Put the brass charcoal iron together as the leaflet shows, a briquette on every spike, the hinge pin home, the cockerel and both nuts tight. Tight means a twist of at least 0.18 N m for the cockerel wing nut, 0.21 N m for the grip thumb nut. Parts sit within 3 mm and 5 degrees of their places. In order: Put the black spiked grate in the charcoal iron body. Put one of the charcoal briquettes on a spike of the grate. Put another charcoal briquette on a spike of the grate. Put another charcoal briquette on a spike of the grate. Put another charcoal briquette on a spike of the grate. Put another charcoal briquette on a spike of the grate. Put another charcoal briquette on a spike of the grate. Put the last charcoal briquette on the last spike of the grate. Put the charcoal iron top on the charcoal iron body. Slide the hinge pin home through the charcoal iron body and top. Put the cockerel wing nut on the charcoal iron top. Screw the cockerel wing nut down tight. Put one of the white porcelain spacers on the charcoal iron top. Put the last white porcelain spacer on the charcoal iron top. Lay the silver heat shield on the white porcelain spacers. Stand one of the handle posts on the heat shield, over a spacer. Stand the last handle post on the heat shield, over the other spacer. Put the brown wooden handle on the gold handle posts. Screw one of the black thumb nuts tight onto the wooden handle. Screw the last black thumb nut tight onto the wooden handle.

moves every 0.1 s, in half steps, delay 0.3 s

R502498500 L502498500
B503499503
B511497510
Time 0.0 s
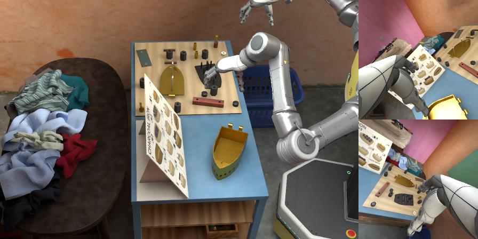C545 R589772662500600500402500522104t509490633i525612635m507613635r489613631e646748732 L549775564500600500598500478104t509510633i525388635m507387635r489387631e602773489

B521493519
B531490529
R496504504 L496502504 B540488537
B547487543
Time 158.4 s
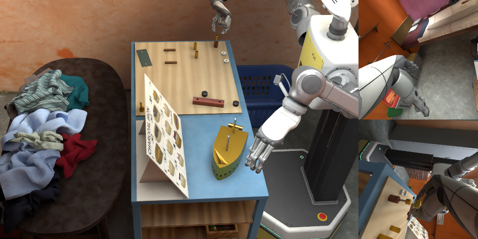C545 R559837738463550422589495454015t515529634i517573635m507547581r489544571e623767768 L566744458500600500572500570104t509510633i525388635m507387635r489387631e665734470

R502512498
R504508499
hold
R502500500
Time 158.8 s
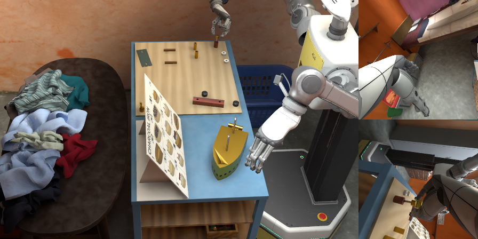C545 R558841738462550422589495454015t515529634i517573635m507547581r489544571e622770768 L566744458500600500572500570104t509510633i525388635m507387635r489387631e665734470

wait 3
Rt500503500i499498500
Rt501504500i500497500
Ri500496500
Rt500503500i500496500
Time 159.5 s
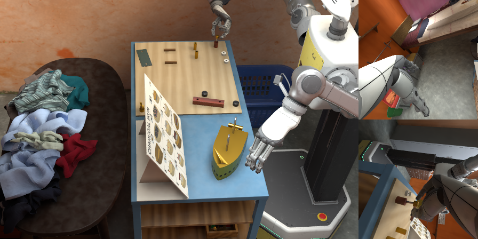C545 R559843738462551423588495454015t515529634i517573635m507547581r489544571e622770768 L566744458500600500572500570104t509510633i525388635m507387635r489387631e665734470

Rt500503500i500496500
Ri500496500
Rt500503500i500496500
Rt500503500i500496500
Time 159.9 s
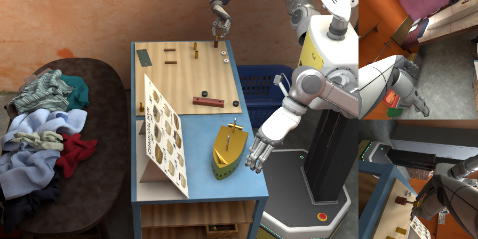C545 R559843738462551423588495454008t516533634i516568635m507547580r489544571e622770768 L566744458500600500572500570104t509510633i525388635m507387635r489387631e665734470

Ri501495500
Ri501497499m500500499
Rt500508498i501492497m500500497r500500498
Rt501514495i502488495m500500496r500500497
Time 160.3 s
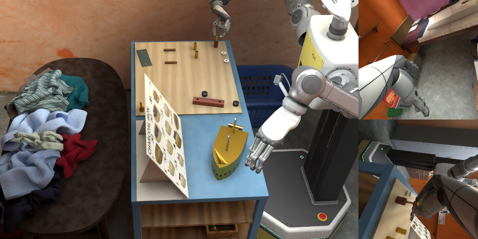C545 R559843738462551423588496454004t516536634i517565636m507547580r489544571e622770768 L566744458500600500572500570104t509510633i525388635m507387635r489387631e665734470

Rt501514496r500500497
Rt501514496i502487496m500500497r500500497
Rt501514496m500500497r500500497
Rt501513496m500500497r500500497
